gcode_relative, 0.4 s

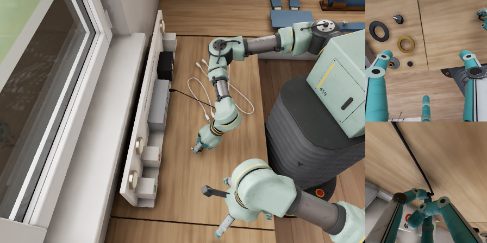R 563 -66 745, 43 -4 -90, 11 99 1, 14, tips 0 -8 144, -18 -10 95, -12 12 151. L 561 243 991, 0 0 -100, 0 -100 0, 142, tips 0 82 147, 71 -41 147, -71 -41 147. Base. Camera 716 337 1690, -11 -50 -86, -96 29 -4

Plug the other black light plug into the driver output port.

T1 G91 G1 X-2.0 Y-5.7 Z35.7 A0.0 B0.0 C0.0 S0.0
